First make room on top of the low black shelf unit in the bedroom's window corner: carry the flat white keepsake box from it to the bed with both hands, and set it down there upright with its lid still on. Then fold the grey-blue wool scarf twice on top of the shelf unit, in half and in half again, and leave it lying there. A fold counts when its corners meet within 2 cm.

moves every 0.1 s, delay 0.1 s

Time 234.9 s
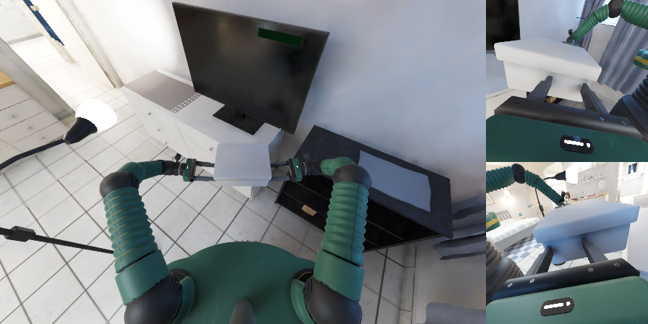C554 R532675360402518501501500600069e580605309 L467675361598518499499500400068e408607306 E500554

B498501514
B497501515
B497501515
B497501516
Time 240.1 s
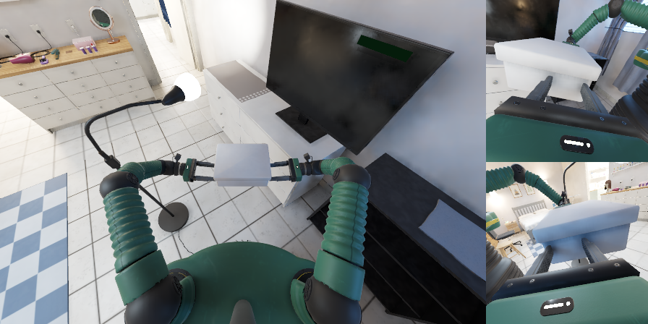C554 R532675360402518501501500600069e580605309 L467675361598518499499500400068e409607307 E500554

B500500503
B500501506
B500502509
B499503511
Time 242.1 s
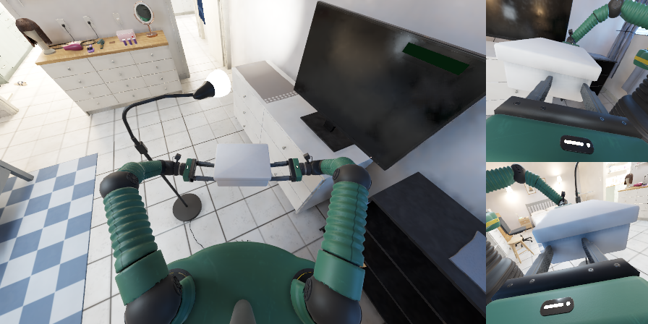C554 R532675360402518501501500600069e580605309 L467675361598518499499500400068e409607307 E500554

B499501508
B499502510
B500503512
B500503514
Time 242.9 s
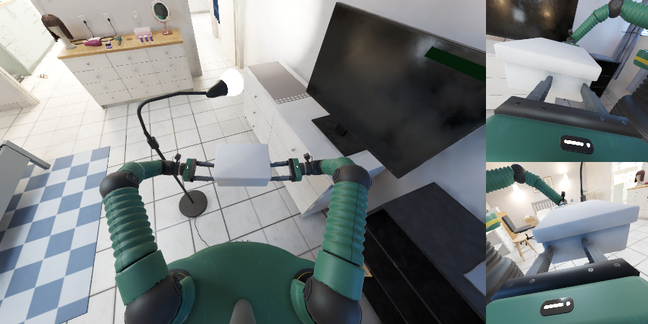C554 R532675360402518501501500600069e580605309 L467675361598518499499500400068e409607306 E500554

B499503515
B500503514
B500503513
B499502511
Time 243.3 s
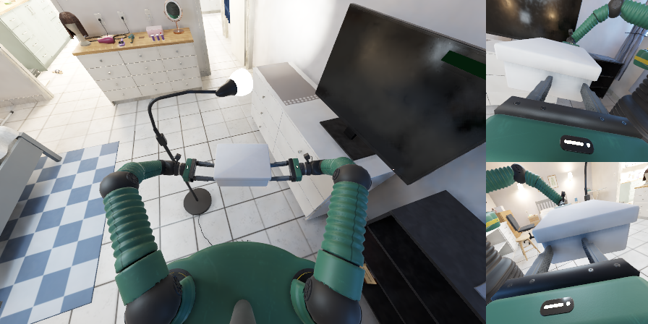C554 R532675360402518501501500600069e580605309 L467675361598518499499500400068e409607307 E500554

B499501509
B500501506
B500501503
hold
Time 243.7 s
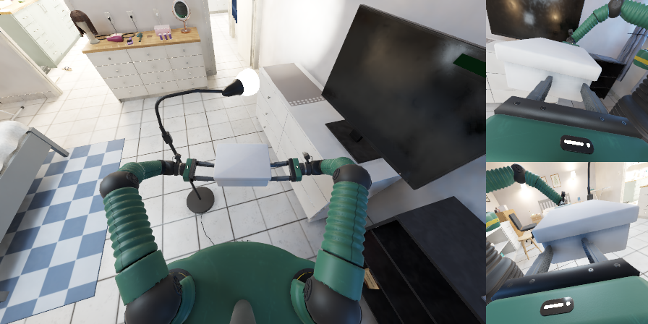C554 R532675360402518501501500600069e580605309 L467675361598518499499500400068e409607307 E500554

B500500502
B500501505
B500502508
B500502510
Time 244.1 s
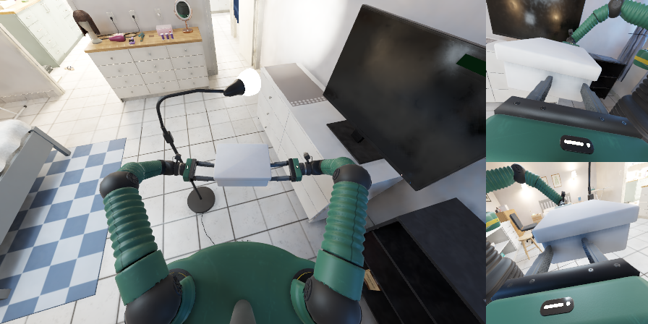C554 R532675360402518501501500600069e580605309 L467675361598518499499500400068e409607307 E500554

B499502511
B499503513
B499503515
B499503516
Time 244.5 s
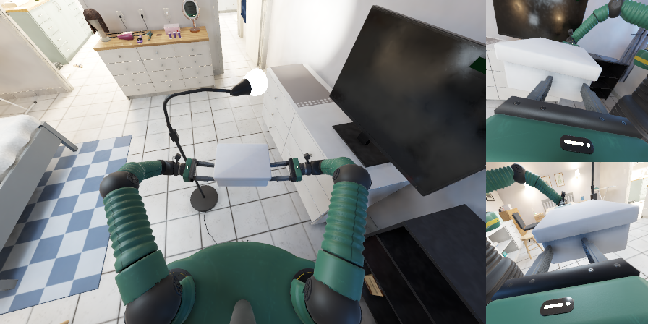C554 R532675360402518501501500600069e580605309 L467675361598518499499500400068e409607307 E500554

B499503516
B500503516
B500503516
B499503515
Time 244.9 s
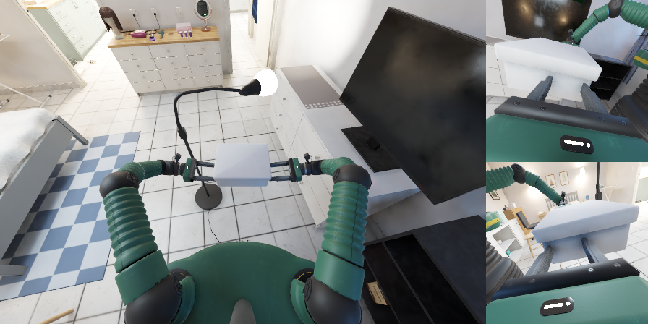C554 R532675360402518501501500600069e579605310 L467675361598518499499500400068e408607306 E500554

B499503513
B500502511
B500502509
B499501507
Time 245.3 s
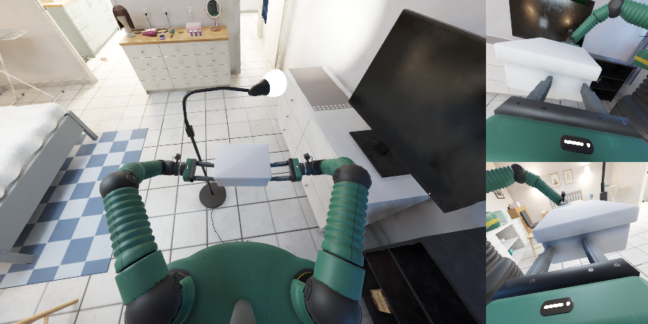C554 R532675360402518501501500600069e580605309 L467675361598518499499500400068e409607306 E500554

B499501504
hold
B500500502
B500500504
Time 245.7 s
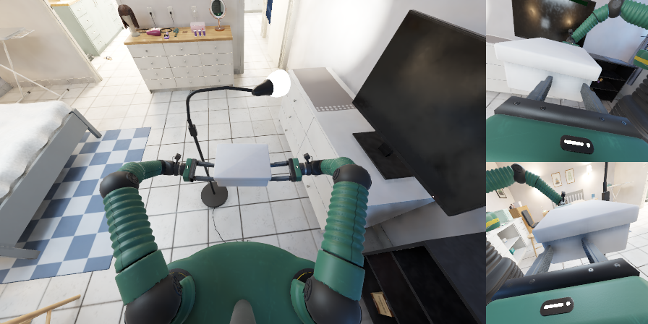C554 R532675360402518501501500600069e580605309 L467675361598518499499500400068e409607307 E500554

B500501507
B500502509
B500503511
B499503513
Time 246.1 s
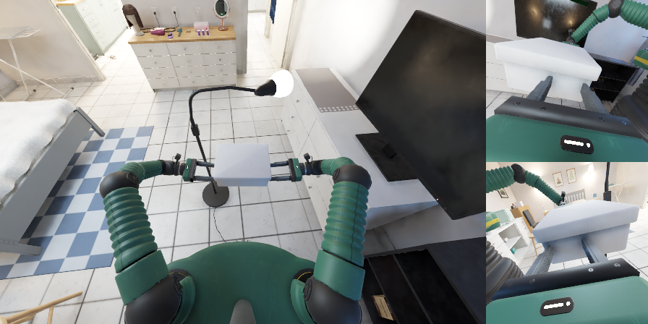C554 R532675360402518501501500600069e580605309 L467675361598518499499500400068e409607307 E500554

B499503514
B499503516
B500503516
B500503516
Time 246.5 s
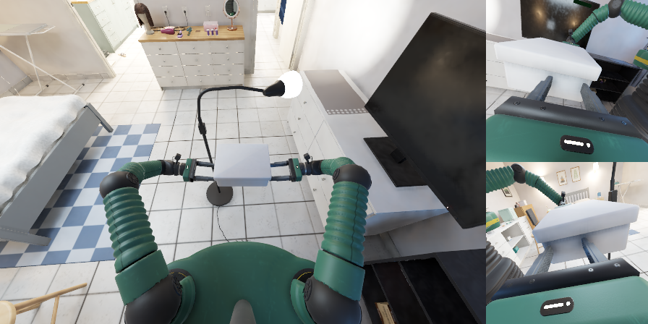C554 R532675360402518501501500600069e580605309 L467675361598518499499500400068e409607307 E500554

B499503516
B499503515
B499503514
B499502512
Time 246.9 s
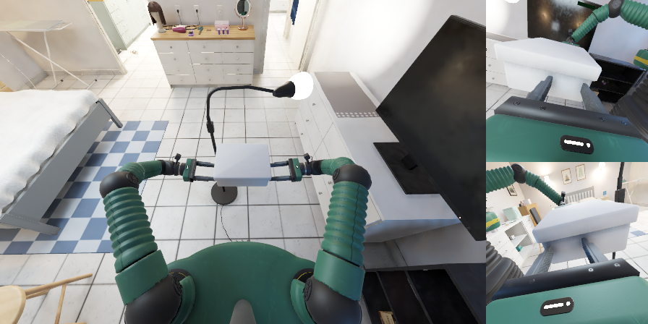C554 R532675360402518501501500600069e580605309 L467675361598518499499500400068e409607307 E500554

B500502510
B500502507
B500501505
hold
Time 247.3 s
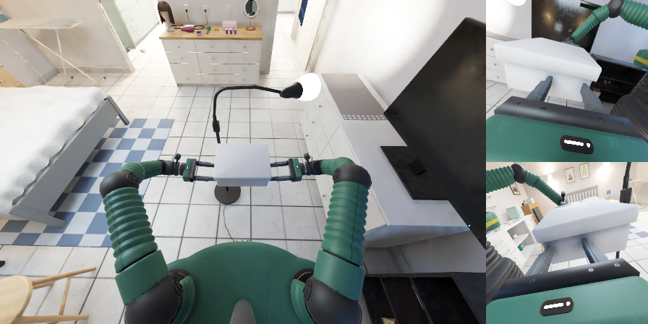C554 R532675360402518501501500600069e580605309 L467675361598518499499500400068e409607306 E500554

B500500502
B500501503
B499501506
B499502510
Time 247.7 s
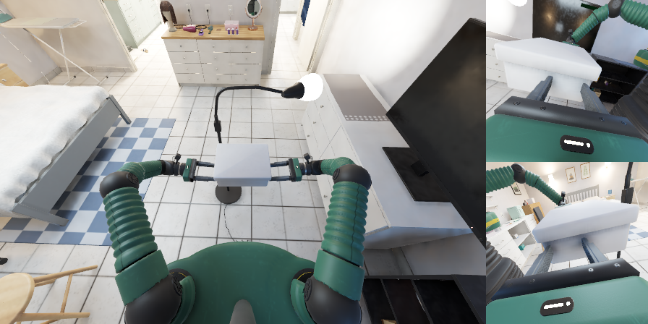C554 R532675360402518501501500600069e579605309 L467675361598518499499500400068e408607306 E500554

B500503512
B500503513
B499503515
B499503516
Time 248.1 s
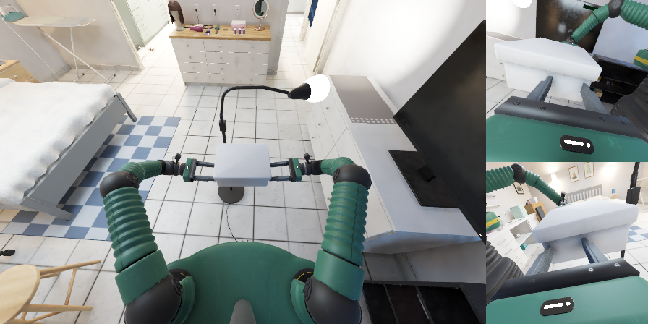C554 R532675360402518501501500600069e579605309 L467675361598518499499500400068e408607306 E500554

B499503516
B499503515
B499502514
B500502512
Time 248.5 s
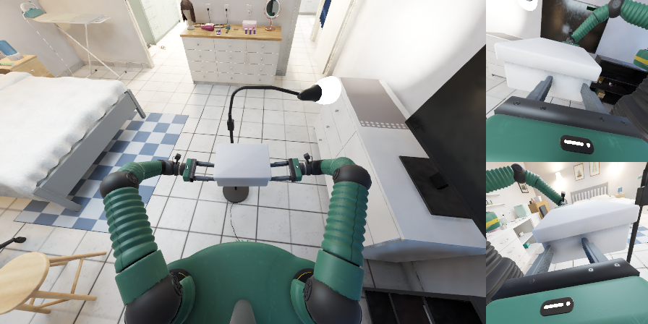C554 R532675360402518501501500600069e580605309 L467675361598518499499500400068e409607307 E500554

B500502509
B500502507
hold
hold
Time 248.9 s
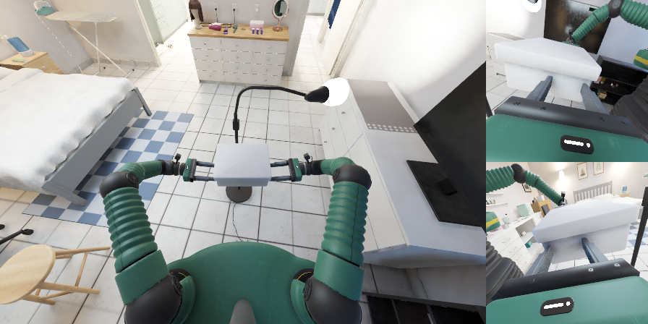C554 R532675360402518501501500600069e580605309 L467675361598518499499500400068e409607307 E500554

hold
hold
B500500501
B500501504
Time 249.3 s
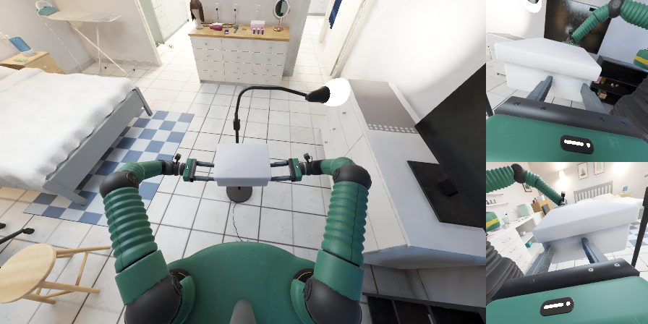C554 R532675360402518501501500600069e580605309 L467675361598518499499500400068e409607306 E500554

B501501506
B501501508
B501502511
B501503513
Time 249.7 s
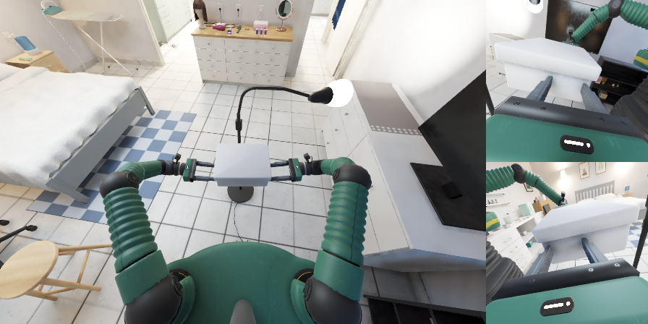C554 R532675360402518501501500600069e580605309 L467675361598518499499500400068e409607307 E500554

B502502514
B502502516
B502503517
B501503516
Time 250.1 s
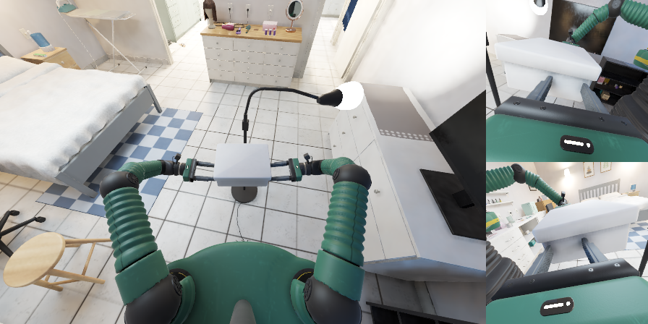C554 R532675360402518501501500600069e579605310 L467675361598518499499500400068e408607306 E500554

B501503516
B502503515
B502502514
B501502513
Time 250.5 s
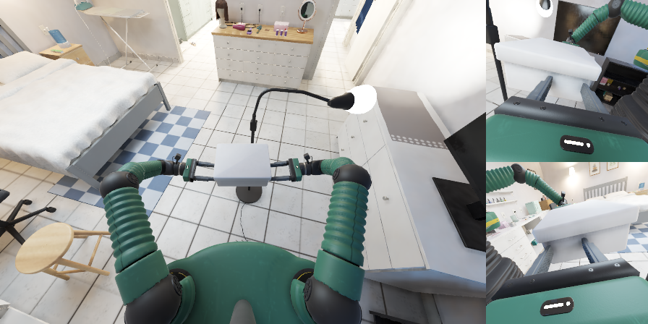C554 R532675360402518501501500600069e580605309 L467675361598518499499500400068e409607307 E500554

B501502511
B501502509
B501501507
B500500504
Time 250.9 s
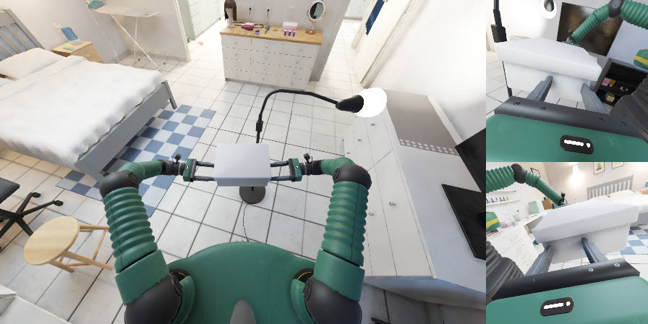C554 R532675360402518501501500600069e580605309 L467675361598518499499500400068e409607307 E500554

hold
B500501502
B501501504
B501501506
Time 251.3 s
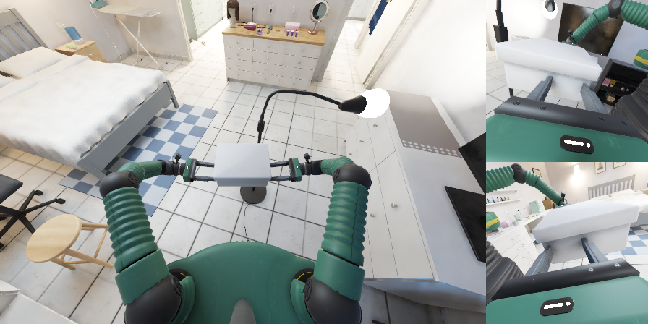C554 R532675360402518501501500600069e580605309 L467675361598518499499500400068e409607307 E500554

B501501509
B501502512
B501503513
B502503514
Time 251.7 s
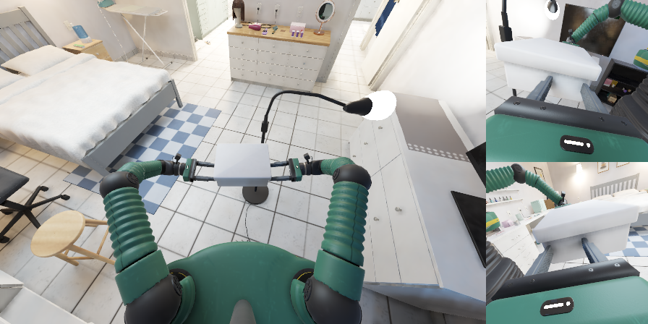C554 R532675360402518501501500600069e580605309 L467675361598518499499500400068e409607307 E500554

B502502516
B501502516
B501503516
B502503516
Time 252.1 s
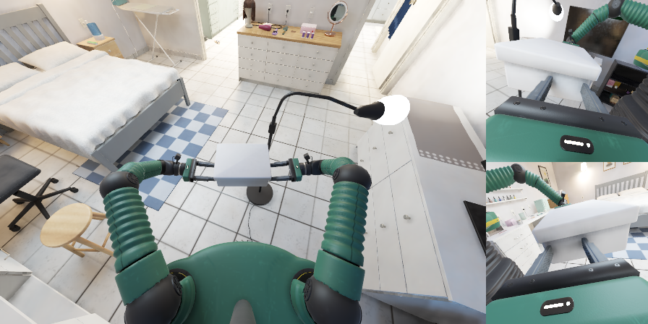C554 R532675360402518501501500600069e580605309 L467675361598518499499500400068e409607306 E500554

B502503515
B501502514
B501502512
B501502510
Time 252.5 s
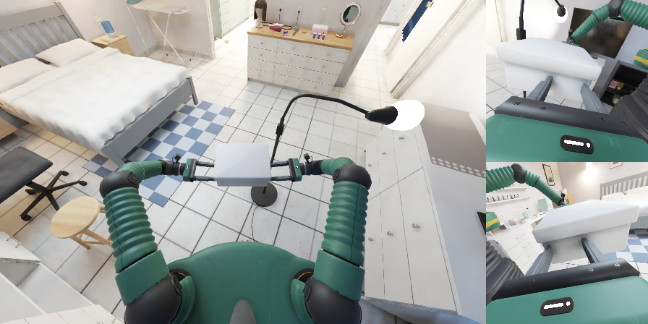C554 R532675360402518501501500600069e580605309 L467675361598518499499500400068e409607306 E500554

B501501507
B501500505
hold
B500501501
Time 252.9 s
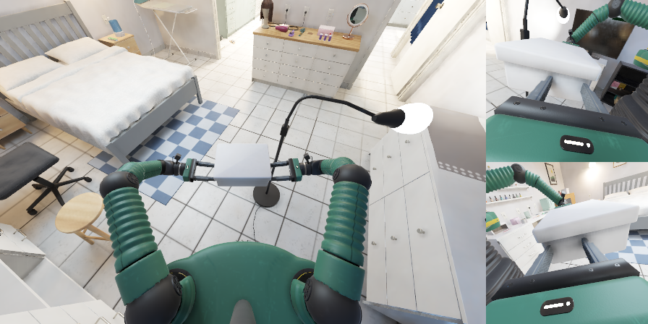C554 R532675360402518501501500600069e580605309 L467675361598518499499500400068e409607307 E500554

B500501503
B500501506
B501501508
B501502510
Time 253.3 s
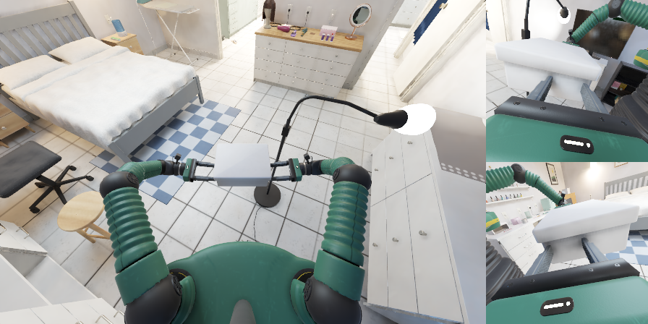C554 R532675360402518501501500600069e580605310 L467675361598518499499500400068e408607306 E500554

B501502513
B502502514
B502503515
B502503516
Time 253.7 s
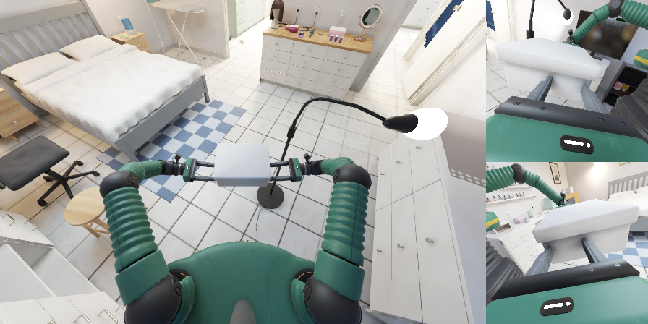C554 R532675360402518501501500600069e580605309 L467675361598518499499500400068e409607307 E500554

B502503517
B501503516
B501502515
B501502514
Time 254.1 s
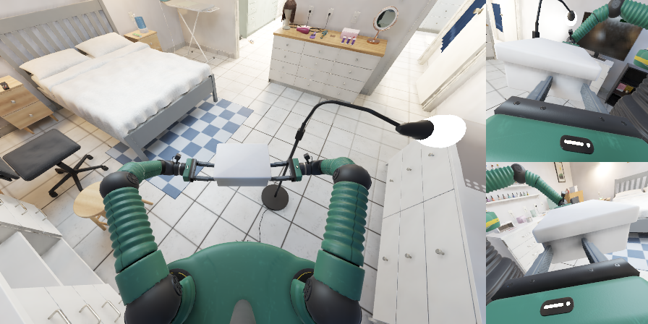C554 R532675360402518501501500600069e580605310 L467675361598518499499500400068e409607306 E500554

B501502513
B501502511
B501501508
B501501505
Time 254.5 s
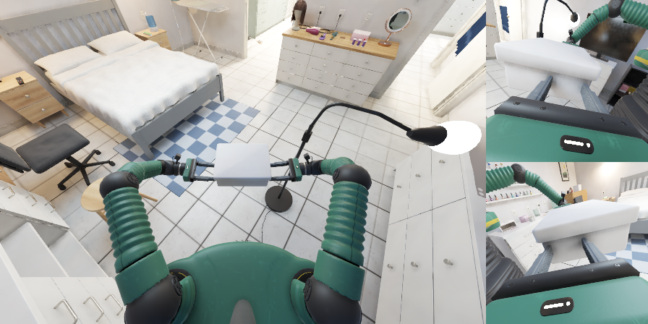C554 R532675360402518501501500600069e580605309 L467675361598518499499500400068e409607307 E500554

B501501503
hold
B500500502
B500501505
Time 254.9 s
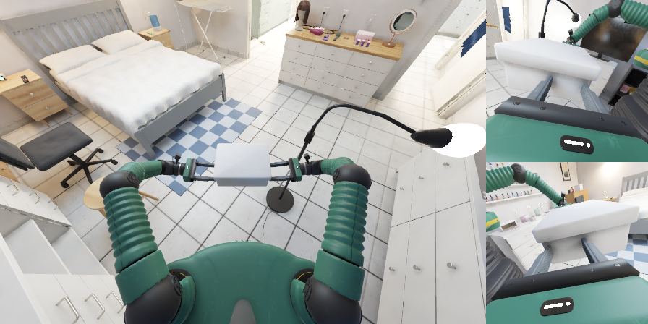C554 R532675360402518501501500600069e580605309 L467675361598518499499500400068e409607306 E500554

B501501508
B501502510
B501502512
B501502514
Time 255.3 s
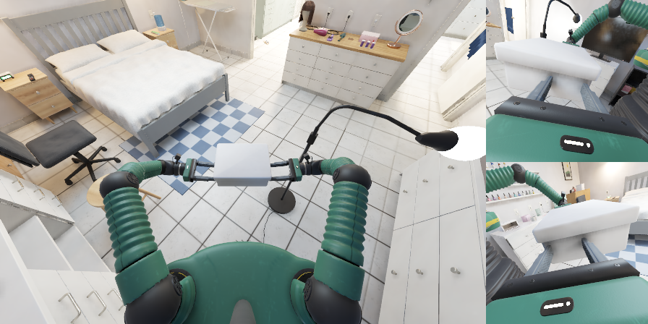C554 R532675360402518501501500600069e579605309 L467675361598518499499500400068e408607306 E500554

B502502515
B502503516
B502503516
B501503516
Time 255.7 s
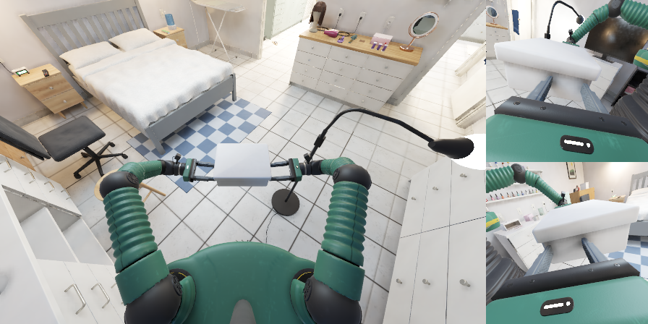C554 R532675360402518501501500600069e579605310 L467675361598518499499500400068e408607306 E500554

B501503516
B502502514
B502502513
B501502511
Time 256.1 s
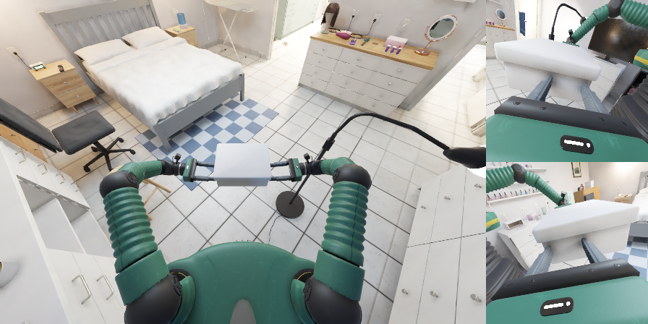C554 R532675360402518501501500600069e580605309 L467675361598518499499500400068e409607307 E500554

B501502509
B501501507
hold
B500500501
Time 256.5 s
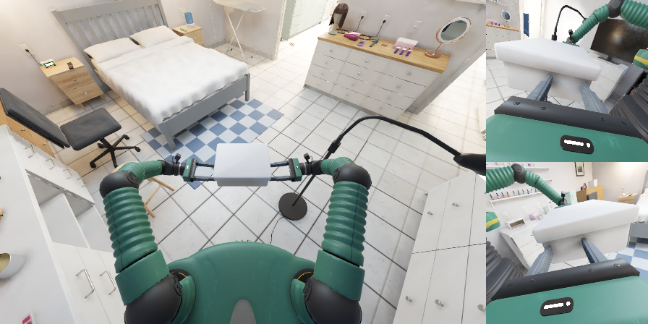C554 R532675360402518501501500600069e580605309 L467675361598518499499500400068e409607307 E500554

B500500502
B500501505
B500502507
B501502509
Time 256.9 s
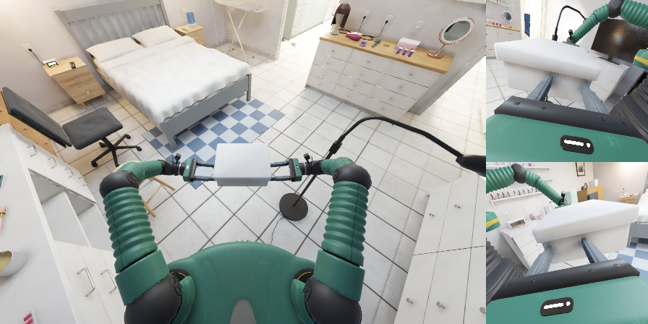C554 R532675360402518501501500600069e579605309 L467675361598518499499500400068e408607306 E500554

B502502511
B502502513
B501502515
B501502516
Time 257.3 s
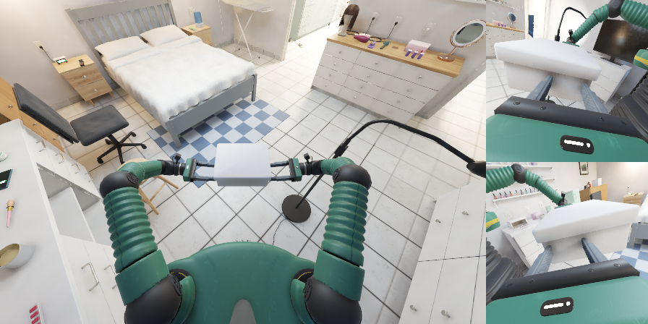C554 R532675360402518501501500600069e580605309 L467675361598518499499500400068e409607306 E500554

B502503516
B502503516
B501503516
B501503515
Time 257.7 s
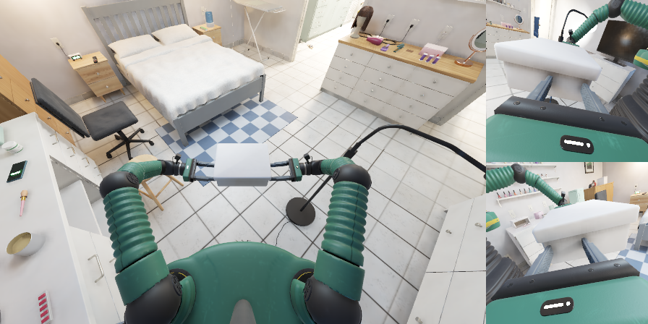C554 R532675360402518501501500600069e580605309 L467675361598518499499500400068e409607307 E500554

B502502513
B502502512
B501502510
B500501507
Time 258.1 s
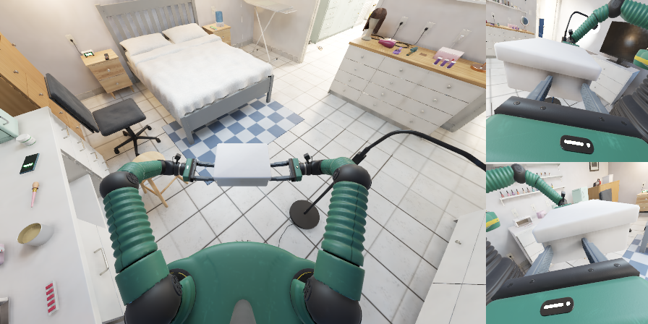C554 R532675360402518501501500600069e580605309 L467675361598518499499500400068e409607306 E500554

B500500504
hold
B500500502
B501501505
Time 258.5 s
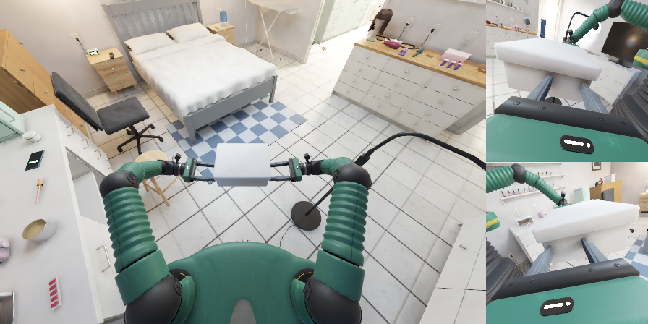C554 R532675360402518501501500600069e580605309 L467675361598518499499500400068e409607307 E500554

B501502508
B501502511
B501502513
B502503514
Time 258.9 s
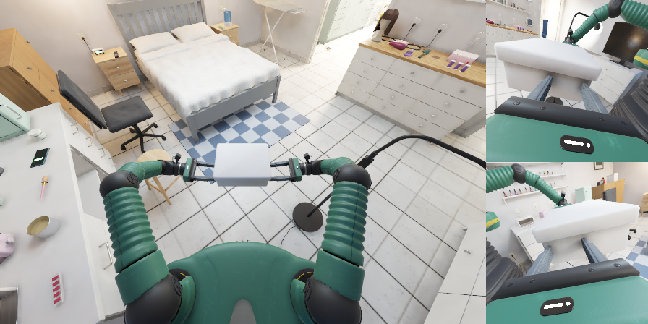C554 R532675360402518501501500600069e579605310 L467675361598518499499500400068e408607306 E500554

B502503515
B501502516
B501502515
B502502513
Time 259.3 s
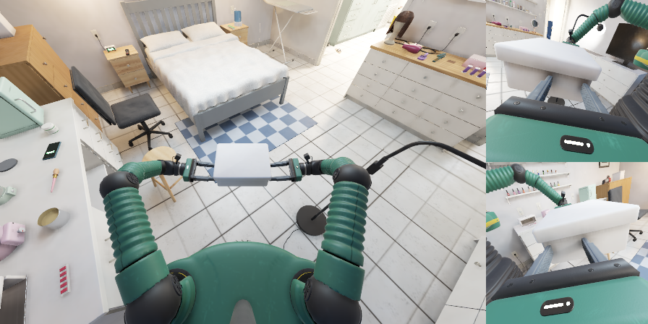C554 R532675360402518501501500600069e580605309 L467675361598518499499500400068e409607306 E500554

B501502511
B501502508
B501501504
hold
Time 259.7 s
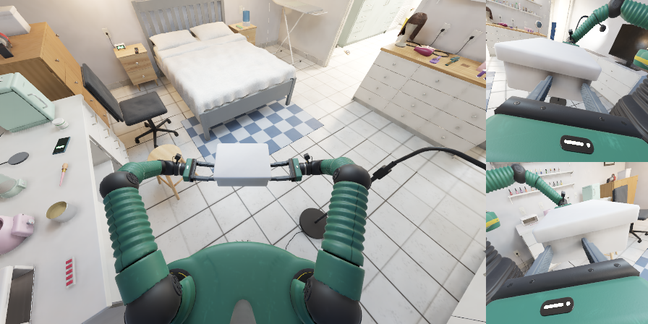C554 R532675360402518501501500600069e580605309 L467675361598518499499500400068e409607306 E500554

hold
hold
B505500500
B516500500
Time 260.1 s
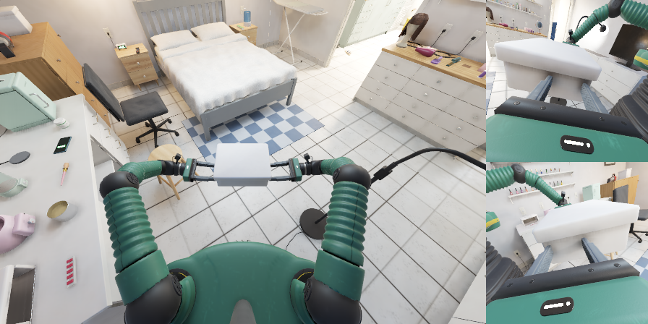C554 R532675360402518501501500600069e580605309 L467675361598518499499500400068e409607307 E500554

B528500500
B539500500
B548500500
B556500500
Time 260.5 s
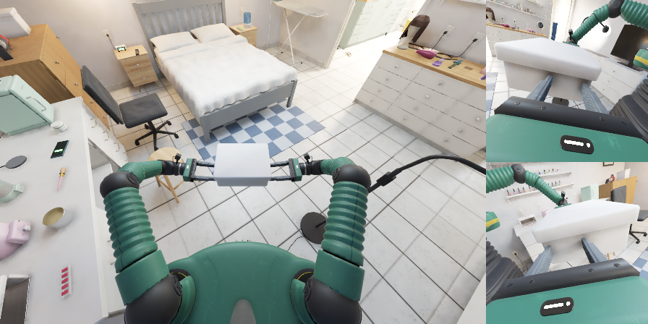C554 R532675361402518501501500600069e580605310 L467675361598518499499500400068e409608308 E500554

B560500499
B562500499
B561500500
B557500500
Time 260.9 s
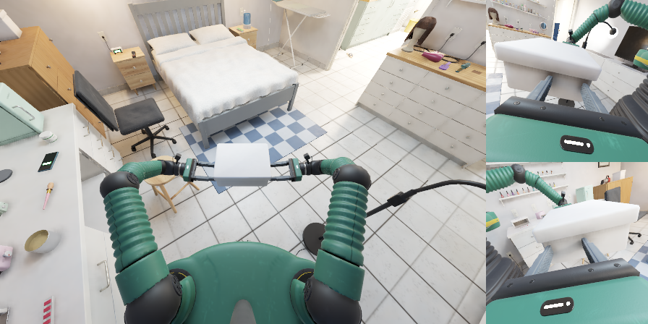C554 R532675360402518501501500600069e580605309 L467675361598518499499500400068e409607307 E500554

B550500500
B541500500
B530500500
B518500500
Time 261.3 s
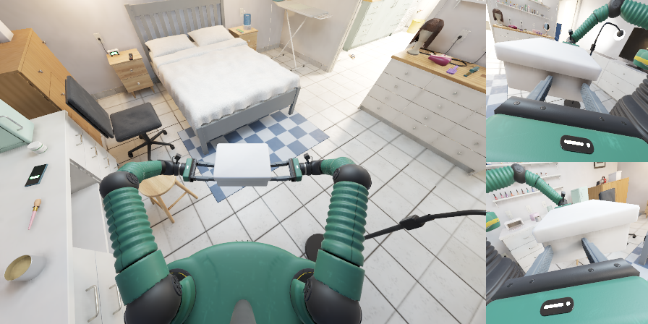C554 R532675359402518501501501600069e580605308 L467675360598518499499500400068e409607305 E500554

B508500500
B509500500
B520500500
B532500500
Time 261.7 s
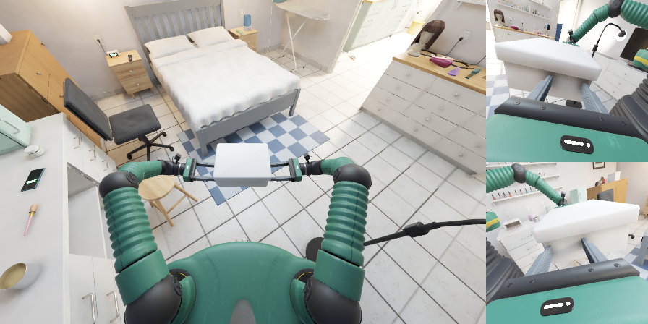C554 R532674361402518501501500600069e580605313 L467674362598518499499501400068e409607310 E500554

B543500500
B552500500
B558500500
B561500500
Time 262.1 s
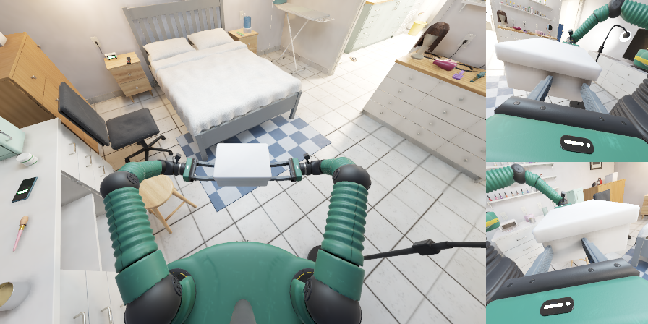C554 R532675360402518501501500600069e580605313 L467675361598518499499500400068e409607310 E500554

B562500500
B559500500
B554500500
B546500500
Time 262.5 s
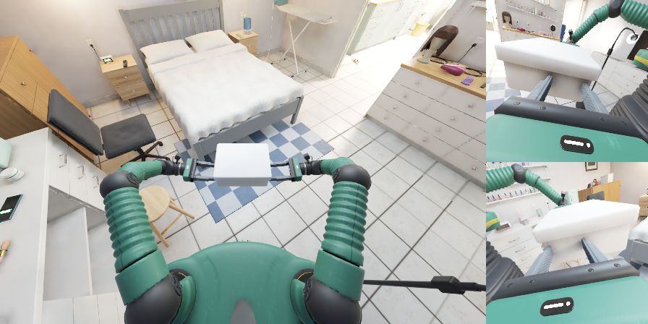C554 R532675360402518501501501600069e580605308 L467675360598518499499500400068e409607306 E500554

B536500500
B525500500
B512500500
B507500500
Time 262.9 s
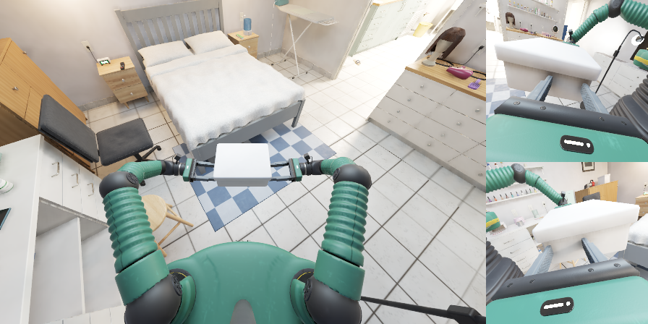C554 R532675359402518501501501600069e580605308 L467675360598518498499500400068e409607305 E500554

B514500500
B526500500
B537500500
B547500500
